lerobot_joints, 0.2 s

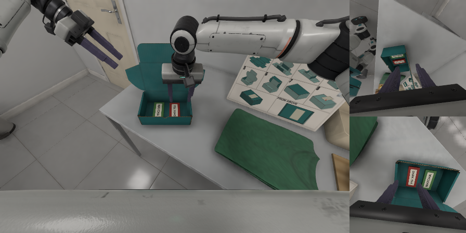R joints 98 16 -96 89 88 -83 74, 505 -23 121, 18 1 -98, 0 100 0, 66. L joints 89 35 -63 43 109 -101 -76, 603 237 238, -1 -62 -79, 100 -1 0, 57. Torso joints 330. Base. Head 0 54. Camera 143 1 489, 58 0 -81, 0 -100 0
{"right_j1.pos": 97.9, "right_j2.pos": 15.5, "right_j3.pos": -96.3, "right_j4.pos": 89.0, "right_j5.pos": 88.0, "right_j6.pos": -82.7, "right_j7.pos": 73.6, "right_grip.pos": 52, "left_j1.pos": 89.3, "left_j2.pos": 34.7, "left_j3.pos": -63.4, "left_j4.pos": 43.1, "left_j5.pos": 108.5, "left_j6.pos": -100.6, "left_j7.pos": -75.6, "left_grip.pos": 44, "t1.pos": 330.0, "forward.pos": 0.0, "left.pos": 0.0, "turn_left.pos": 0.0, "pan.pos": 0.1, "tilt.pos": 54.3}

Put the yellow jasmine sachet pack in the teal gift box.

{"right_j1.pos": 99.6, "right_j2.pos": 25.6, "right_j3.pos": -96.7, "right_j4.pos": 96.3, "right_j5.pos": 89.2, "right_j6.pos": -83.6, "right_j7.pos": 73.0, "right_grip.pos": 55, "left_j1.pos": 89.0, "left_j2.pos": 34.9, "left_j3.pos": -63.4, "left_j4.pos": 43.4, "left_j5.pos": 108.5, "left_j6.pos": -100.4, "left_j7.pos": -75.7, "left_grip.pos": 44, "t1.pos": 332.1, "forward.pos": 0.0, "left.pos": 0.1, "turn_left.pos": 0.0, "pan.pos": -0.1, "tilt.pos": 54.3}
